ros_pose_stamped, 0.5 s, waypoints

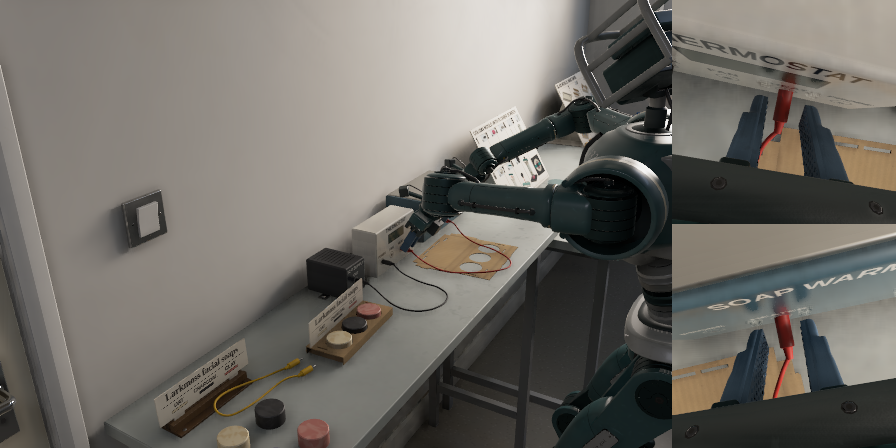R 590 -271 904, 51 0 -86, 0 -100 0, 28. L 587 -36 903, 51 1 -86, 1 -100 0, 28. Base. Camera -179 1349 1604, 54 -75 -37, -82 -57 -4
right_pose: {position: {x: 0.5896, y: -0.2706, z: 0.9042}, orientation: {x: -0.965, y: -0.002, z: -0.263, w: 0.001}}
right_gripper: {position: 0.0280}
left_pose: {position: {x: 0.5875, y: -0.0362, z: 0.9032}, orientation: {x: -0.965, y: -0.003, z: -0.263, w: 0.002}}
left_gripper: {position: 0.0277}
base: {forward: 0.0000, left: 0.0000, turn_left: 0.000}

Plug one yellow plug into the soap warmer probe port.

right_pose: {position: {x: 0.5460, y: -0.2674, z: 0.9736}, orientation: {x: -0.963, y: 0.080, z: -0.258, w: -0.022}}
left_pose: {position: {x: 0.5500, y: -0.0298, z: 0.9810}, orientation: {x: -0.961, y: 0.081, z: -0.262, w: -0.020}}
base: {forward: 0.0000, left: -0.0001, turn_left: 0.000}
